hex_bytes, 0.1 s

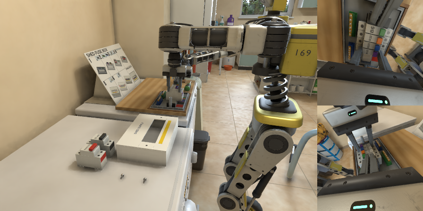R 93 326 1091, -39 36 -85, -91 -1 41, 3. L 76 343 1009, 0 100 0, 97 0 -24, 44. Base. Camera 1277, 0 39 92, 100 1 0

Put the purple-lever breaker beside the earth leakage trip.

800800800800800800F158008007E6800800800B02800800800
